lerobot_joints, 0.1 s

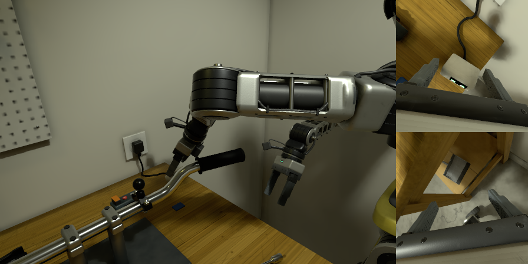R joints 52 8 -89 102 -132 58 -137, 293 165 879, 3 58 -82, 78 -53 -34, 100. L joints 103 52 -125 96 61 -58 87, 550 344 961, 45 25 -86, 49 -87 0, 88. Torso joints 478. Camera -69 749 1370, 72 -59 -37, -65 -76 -6
{"right_j1.pos": 51.7, "right_j2.pos": 8.0, "right_j3.pos": -89.2, "right_j4.pos": 101.9, "right_j5.pos": -132.0, "right_j6.pos": 58.0, "right_j7.pos": -137.0, "right_grip.pos": 91, "left_j1.pos": 102.8, "left_j2.pos": 51.6, "left_j3.pos": -125.5, "left_j4.pos": 96.0, "left_j5.pos": 60.8, "left_j6.pos": -57.7, "left_j7.pos": 87.3, "left_grip.pos": 80, "t1.pos": 477.7}

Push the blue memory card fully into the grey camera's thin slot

{"right_j1.pos": 51.7, "right_j2.pos": 8.0, "right_j3.pos": -89.2, "right_j4.pos": 101.9, "right_j5.pos": -131.9, "right_j6.pos": 58.0, "right_j7.pos": -137.1, "right_grip.pos": 91, "left_j1.pos": 106.3, "left_j2.pos": 53.2, "left_j3.pos": -124.7, "left_j4.pos": 99.6, "left_j5.pos": 62.8, "left_j6.pos": -61.9, "left_j7.pos": 84.2, "left_grip.pos": 80, "t1.pos": 477.6}
